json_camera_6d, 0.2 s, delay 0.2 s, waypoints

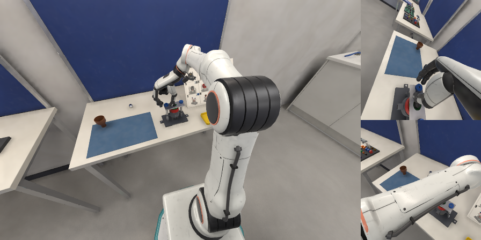R -86 -99 716, 0 71 71, -99 -7 8, 37, tips 22 37 176, 33 95 178, 9 95 178, -14 57 94, -30 55 85. Camera 592, 0 -70 -72
{"arm": {"position": [-0.086, -0.099, 0.716], "rotation": [-0.104, 0.704, -0.703, -0.995, -0.071, 0.076], "gripper": 0.037, "thumb": [0.022, 0.037, 0.176], "index": [0.033, 0.095, 0.178], "middle": [0.009, 0.095, 0.178], "ring": [-0.014, 0.057, 0.094], "little": [-0.030, 0.055, 0.085]}}

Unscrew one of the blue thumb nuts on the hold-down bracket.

{"arm": {"position": [-0.086, -0.098, 0.714], "rotation": [-0.643, 0.551, -0.531, -0.765, -0.459, 0.451], "gripper": 0.037, "thumb": [0.021, 0.037, 0.176], "index": [0.033, 0.095, 0.177], "middle": [0.009, 0.096, 0.177], "ring": [-0.014, 0.057, 0.094], "little": [-0.030, 0.055, 0.084]}}
